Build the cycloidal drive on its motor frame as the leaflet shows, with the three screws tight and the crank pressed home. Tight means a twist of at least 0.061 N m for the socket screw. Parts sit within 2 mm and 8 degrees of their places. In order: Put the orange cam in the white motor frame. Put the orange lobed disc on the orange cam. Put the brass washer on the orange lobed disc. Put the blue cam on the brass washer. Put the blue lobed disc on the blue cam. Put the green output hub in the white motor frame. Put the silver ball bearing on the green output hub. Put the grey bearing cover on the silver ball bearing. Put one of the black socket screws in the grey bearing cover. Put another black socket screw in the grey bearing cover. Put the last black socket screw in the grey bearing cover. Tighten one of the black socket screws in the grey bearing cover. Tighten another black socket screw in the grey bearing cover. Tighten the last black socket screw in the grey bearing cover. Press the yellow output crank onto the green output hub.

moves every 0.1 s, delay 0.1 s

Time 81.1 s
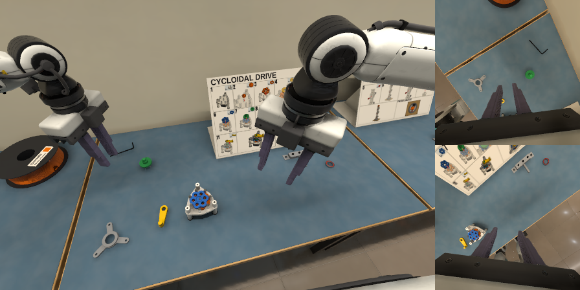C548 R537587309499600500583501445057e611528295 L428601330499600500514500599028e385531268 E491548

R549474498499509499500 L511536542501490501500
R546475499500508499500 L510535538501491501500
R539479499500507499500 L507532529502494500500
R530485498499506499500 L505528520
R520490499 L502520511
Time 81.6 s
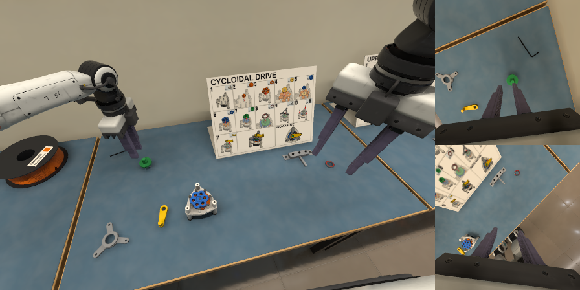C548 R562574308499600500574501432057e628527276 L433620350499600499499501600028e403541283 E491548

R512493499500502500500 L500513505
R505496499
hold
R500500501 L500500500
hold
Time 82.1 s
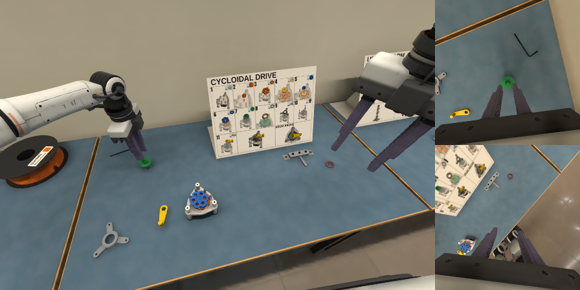C548 R568571308499600500571501430057e630528272 L434626353499600500498500600028e406544284 E491548

hold
hold
L500504500
L501509501500501500500
L501515501
L500517502500502500500
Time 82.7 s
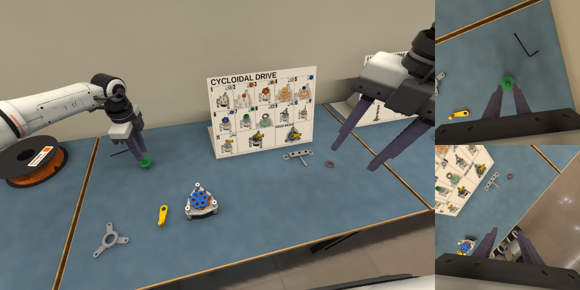C548 R568571308499600500571501430057e630528272 L434627353499600501498499600028e407545285 E491548

L500514501
L500509501
L500504501
hold
hold
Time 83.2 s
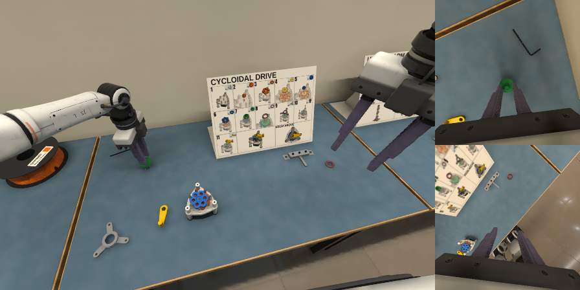C548 R568571308499600500571501430057e630528272 L434634354499600501501499600028e409548285 E491548

hold
hold
L500500500500500500493
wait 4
L500500500500500500493
hold
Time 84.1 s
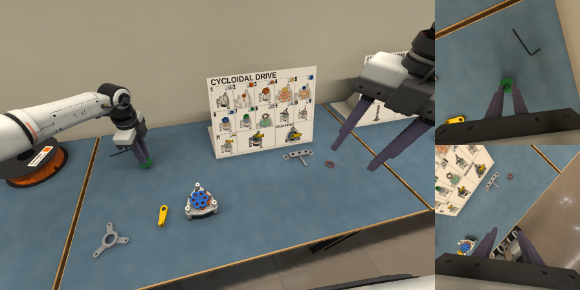C548 R568571308499600500571501430057e630528272 L434634354499600501501499600021e409549285 E491548

L500500500500500500495
hold
L500500500500500500496
hold
L500500500500500500496
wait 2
L500493500
L500484499
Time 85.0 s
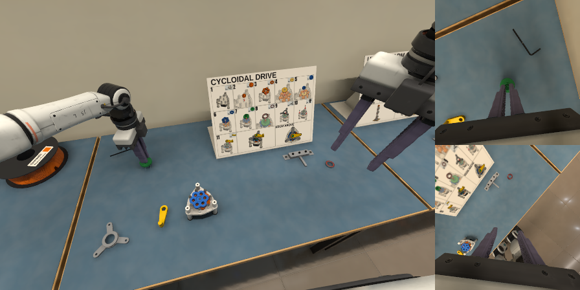C548 R568571308499600500571501430057e630528272 L434634354499600501501499600012e409549285 E491548

L503471497
L510462492499502500500
L521464483499514500500
L533474474499527500500
L541484467499532500500e495486498
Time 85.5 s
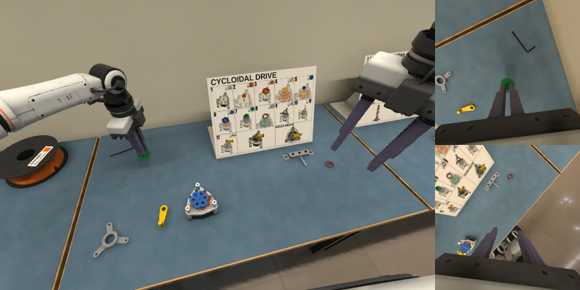C548 R568571308499600500571501430057e630528272 L439619350499600501509499600012e404541284 E491548

Re500497499 L546490464499533500500e500490501
L548492462499533500500
L548492463499533499500
L548495463499533499500
L547495464499533500500
